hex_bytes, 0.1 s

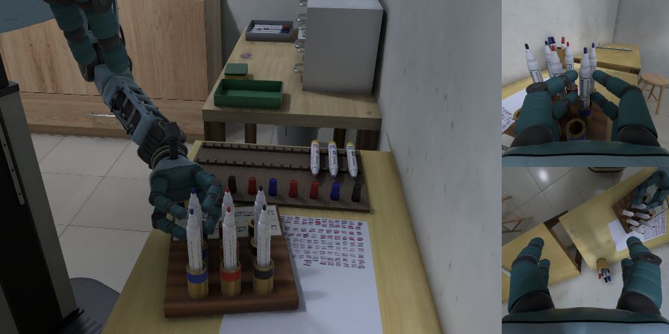R -151 104 291, 0 100 0, 55 0 84, 112, tips 19 -66 131, 19 66 131, -19 66 131, -19 -66 131. L -77 383 505, 35 2 -94, -94 0 -35, 19, tips 19 17 131, 19 -18 131, -19 -19 131, -19 17 131. Base. Camera 1241, 0 51 86, 100 0 0

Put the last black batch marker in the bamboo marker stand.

8097F97FD80080080000080080080080080080080080080080080080083D77F7558AD73C81ECAE80080080080080080080080080080080E801800800800
